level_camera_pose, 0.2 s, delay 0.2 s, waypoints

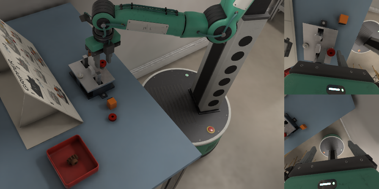R -64 672 1049, 0 100 0, -25 0 97, 110. L -44 812 760, 1 100 0, 80 -1 60, 36. Base. Camera 889, 9 79 61, 99 -12 0
R484668512500600500475500597110 L489703440501600500580499560036 B500500500

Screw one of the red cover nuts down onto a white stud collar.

L489703440501600500547500588000
